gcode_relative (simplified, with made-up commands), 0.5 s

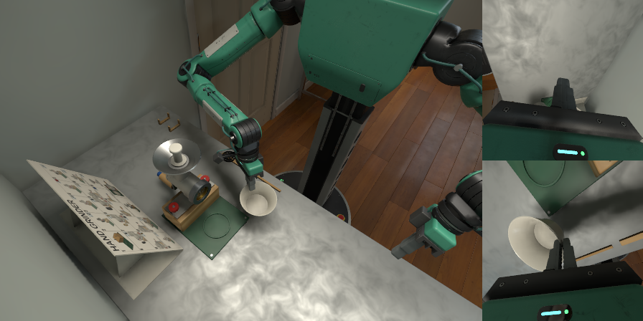R 467 -70 111, 9 22 -97, -43 -87 -23, 5. L 480 354 264, 40 -22 -89, 91 3 40, 0. Base. Camera 889 219 864, -50 -39 -77, -63 77 2

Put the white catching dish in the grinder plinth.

T1 G91 G1 X76.5 Y13.6 Z-20.1 A3.4 B-4.0 C-49.9 S0.4
T2 G91 G1 X0.0 Y0.4 Z-0.1
